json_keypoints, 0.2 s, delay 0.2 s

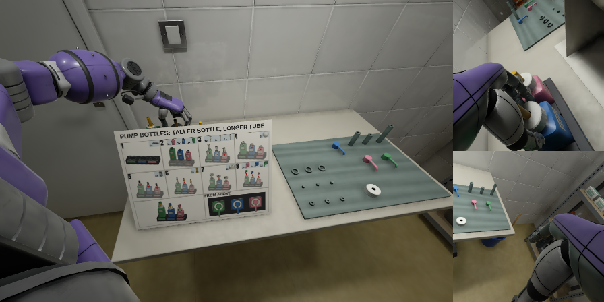R 438 -399 409, 0 0 -100, 100 0 0, 96, tips 15 -12 123, 21 106 124, 4 106 125, -13 107 122. L 438 512 146, -2 1 -100, -74 67 2, 47, tips 15 -16 125, 24 -78 126, 6 -78 126, -10 -40 66. Base. Head 37 46. Camera 132 49 558, 56 42 -71, 60 -80 0
{"right": {"points": [438.0, -399.6, 528.6, 380.1, -399.4, 408.5, 496.1, -399.5, 408.6], "thumb": [15.0, -12.0, 123.1], "index": [21.1, 105.7, 124.2], "middle": [4.0, 106.2, 125.3], "ring": [-12.5, 106.7, 121.6]}, "left": {"points": [440.4, 510.7, 266.5, 413.3, 534.2, 147.1, 463.3, 489.3, 145.9], "thumb": [14.9, -15.8, 124.8], "index": [24.0, -77.8, 125.6], "middle": [6.1, -78.2, 125.6], "ring": [-9.8, -40.5, 65.6]}, "base": [0.0, 0.0, 0.000], "head": [0.648, 0.797]}

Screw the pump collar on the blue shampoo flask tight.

{"right": {"points": [438.5, -399.6, 528.3, 380.6, -399.6, 408.3, 496.6, -399.6, 408.3]}, "left": {"points": [439.5, 510.1, 266.7, 405.1, 513.7, 147.0, 472.3, 507.4, 146.5], "thumb": [14.8, -15.9, 124.8], "index": [24.0, -78.2, 125.6], "middle": [6.1, -78.2, 125.5], "ring": [-9.8, -40.3, 65.1]}, "base": [0.1, -0.1, 0.000]}
